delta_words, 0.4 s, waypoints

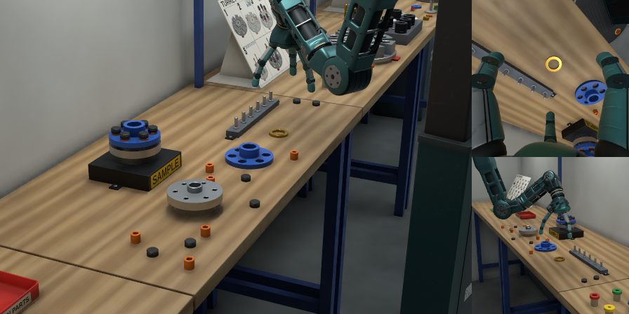R 139 612 1974, 0 100 0, -27 0 -96, 148, tips 0 -84 153, 73 42 153, -73 42 153. Base. Camera 760, 0 39 92, 100 -1 0

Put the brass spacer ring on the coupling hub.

R left 5 down 8 near 6 close 7t500508500i493496500m507496500 B500500500
